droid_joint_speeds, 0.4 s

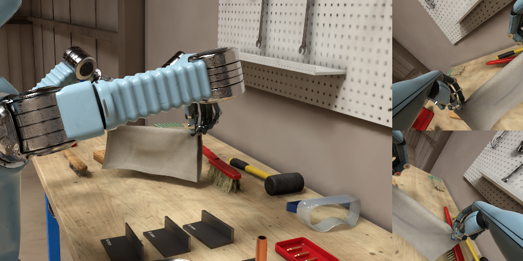R joints 93 69 -84 93 62 -52 59, 681 -211 172, 0 -1 -100, 100 0 0, 1, tips 17 78 127, 24 96 127, 6 96 127, -11 90 122, -28 93 106. L joints 64 14 -15 86 9 -94 31, 682 37 173, 0 0 -100, -100 0 0, 0, tips 14 -79 126, 26 -94 127, 6 -97 127, -11 -90 122, -27 -92 106. Torso joints 400. Camera -568 -681 498, 91 34 -24, 36 -93 2

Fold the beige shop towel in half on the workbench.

[-0.19, 0.27, 0.03, 0.62, -0.37, -0.08, 0.46, 1.00, 0.000, 0.000, 0.000, 0.000, 0.000, 0.000, 0.000, 0.000, 0.000, 0.000, 0.000, 0.000, 0.000, 0.000, 0.000, -0.38, -0.01, -0.09, 0.62, -0.09, -0.26, 0.11, 1.00, 0.000, 0.000, 0.000, 0.000, 0.000, 0.000, 0.000, 0.000, 0.000, 0.000, 0.000, 0.000, 0.000, 0.000, 0.000, 0.000]
